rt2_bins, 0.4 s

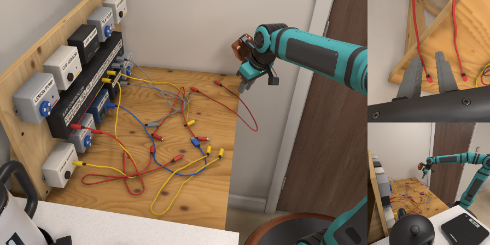R 185 -480 78, 16 -31 -94, 88 48 0, 20. Camera 555 428 738, -13 -75 -65, -98 18 -1

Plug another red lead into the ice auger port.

0 134 108 124 102 114 131 207
